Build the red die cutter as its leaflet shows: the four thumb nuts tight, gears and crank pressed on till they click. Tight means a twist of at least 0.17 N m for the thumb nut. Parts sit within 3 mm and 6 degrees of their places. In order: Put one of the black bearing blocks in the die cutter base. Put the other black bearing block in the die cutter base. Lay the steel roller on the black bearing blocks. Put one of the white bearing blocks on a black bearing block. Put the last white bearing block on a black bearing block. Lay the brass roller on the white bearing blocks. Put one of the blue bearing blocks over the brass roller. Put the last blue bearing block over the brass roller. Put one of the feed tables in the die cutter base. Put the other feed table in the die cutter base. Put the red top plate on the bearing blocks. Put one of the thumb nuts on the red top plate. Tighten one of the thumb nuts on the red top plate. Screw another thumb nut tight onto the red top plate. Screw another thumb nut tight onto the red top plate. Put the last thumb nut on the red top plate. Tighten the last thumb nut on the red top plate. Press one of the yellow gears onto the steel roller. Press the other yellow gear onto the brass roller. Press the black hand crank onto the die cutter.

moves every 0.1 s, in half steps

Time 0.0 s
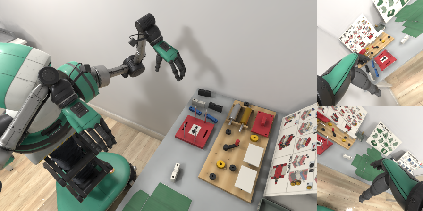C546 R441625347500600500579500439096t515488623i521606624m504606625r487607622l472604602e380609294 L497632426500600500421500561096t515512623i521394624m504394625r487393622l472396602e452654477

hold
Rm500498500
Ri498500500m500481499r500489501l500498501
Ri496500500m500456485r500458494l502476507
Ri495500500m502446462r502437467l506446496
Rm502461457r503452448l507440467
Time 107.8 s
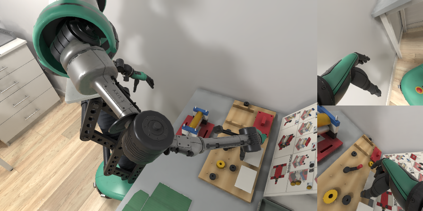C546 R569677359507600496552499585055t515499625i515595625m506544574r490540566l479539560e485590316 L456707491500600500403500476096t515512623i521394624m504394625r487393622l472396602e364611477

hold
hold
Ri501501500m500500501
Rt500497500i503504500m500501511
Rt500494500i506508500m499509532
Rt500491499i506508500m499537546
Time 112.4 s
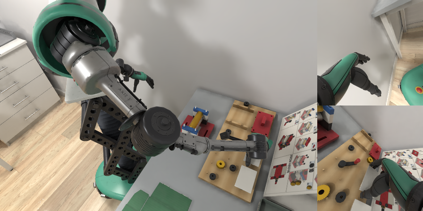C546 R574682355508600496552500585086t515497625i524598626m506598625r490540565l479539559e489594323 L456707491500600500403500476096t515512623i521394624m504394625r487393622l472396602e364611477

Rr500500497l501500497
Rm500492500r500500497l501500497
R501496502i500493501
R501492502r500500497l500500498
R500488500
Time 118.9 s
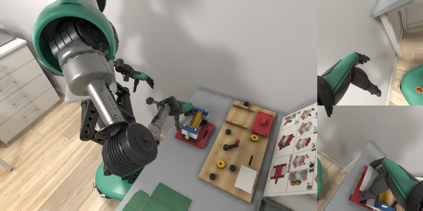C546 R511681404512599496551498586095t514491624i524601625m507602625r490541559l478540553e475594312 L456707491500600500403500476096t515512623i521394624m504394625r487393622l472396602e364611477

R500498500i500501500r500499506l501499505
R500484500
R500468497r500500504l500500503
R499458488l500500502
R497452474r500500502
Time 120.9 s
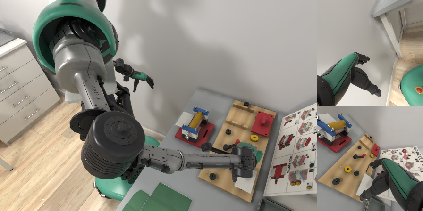C546 R557667334507600496552499586095t514491624i524602625m507602625r490540566l479539559e472573302 L456707491500600500403500476096t515512623i521394624m504394625r487393622l472396602e364611477

R562546459e548552541
R543544474
R520540487
R506528495
hold
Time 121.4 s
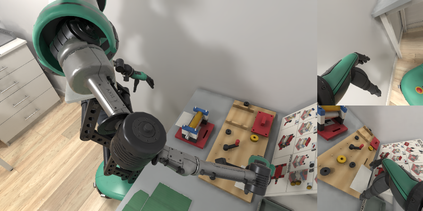C546 R565677329507600496552500585095t514491624i524602625m507602625r490540566l479539559e481584310 L456707491500600500403500476096t515512623i521394624m504394625r487393622l472396602e364611477

R500504500
R500500500500500500500
hold
hold
R499506498
R499512498498500501500
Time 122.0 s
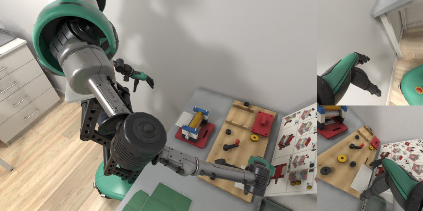C546 R564678329507600496552500585095t514491624i524602625m507602625r490540566l479539559e481585311 L456707491500600500403500476096t515512623i521394624m504394625r487393622l472396602e364611477

R497520500
R498522501
R500516500
hold
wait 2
Rt501506500i500495500m500495500
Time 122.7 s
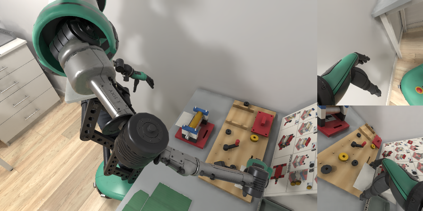C546 R564682329507600495552500585095t514491624i524602625m507602625r490540566l479539559e482588313 L456707491500600500403500476096t515512623i521394624m504394625r487393622l472396602e364611477

R500500500501500502500
Rt500505500i500495500m500495500
R500498500499500498500t500502500i500499500m500499500
Rt500508502i500497501m500497500r500500499l500500499
Rt500514502i499495501m500494500r500500497l500500497
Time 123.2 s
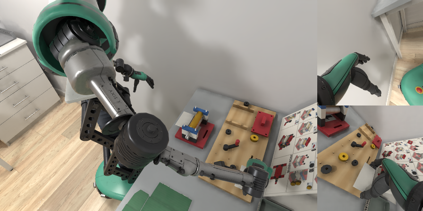C546 R564682329507600495552500585087t515496624i524598625m507598625r490540566l479539559e482588313 L456707491500600500403500476096t515512623i521394624m504394625r487393622l472396602e364611477

Rt500517502i499492501m500493500
Rt500515501m500492500r500500497l501500497
Rr500500497
Rr500500497l500500498
R500496500r500500497l500500498
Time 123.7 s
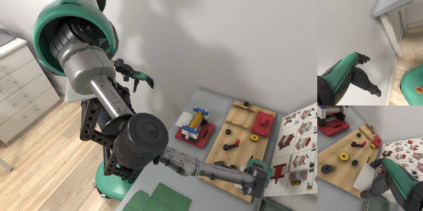C546 R564682329507600495552501586085t515497624i524598625m507598625r490540561l479540555e482588313 L456707491500600500403500476096t515512623i521394624m504394625r487393622l472396602e364611477

R500494500
R500488500r500501497l500501498
R500484500
R500482500
R500482500r499501499l500501499
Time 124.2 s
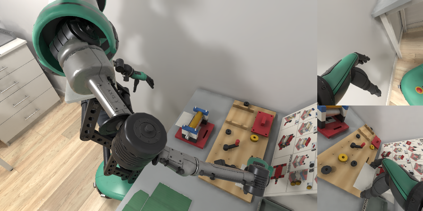C546 R564679329507600495552501585085t515497624i524598625m507598625r490541557l479541552e481585311 L456707491500600500403500476096t515512623i521394624m504394625r487393622l472396602e364611477

R500486500
hold
Rr500501499
hold
R500498503
R503486510
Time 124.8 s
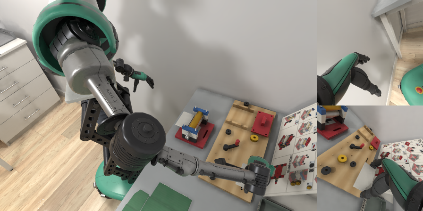C546 R564677329507600495552500586085t515497624i524598625m507598625r490542556l478541551e481584310 L456707491500600500403500476096t515512623i521394624m504394625r487393622l472396602e364611477

R506474521
R506468546
R501470573
R490474597
R475480614e505480496
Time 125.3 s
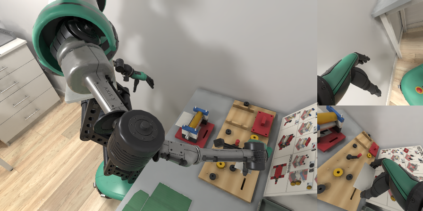C546 R565670344507600495552501585085t515497624i524597625m507598625r490542556l478541551e481580309 L456707491500600500403500476096t515512623i521394624m504394625r487393622l472396602e364611477

R459486619
R445492615501500502500
R435500608
R430504599503500500500
R432510585
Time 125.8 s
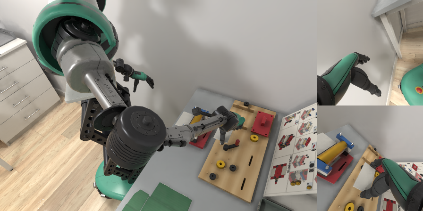C546 R550669375507600495552500586085t515497624i524597625m507598625r490542556l478541551e481578308 L456707491500600500403500476096t515512623i521394624m504394625r487393622l472396602e364611477

R435516569
R448520551501500502500
R463524534
R478526517
R491524505
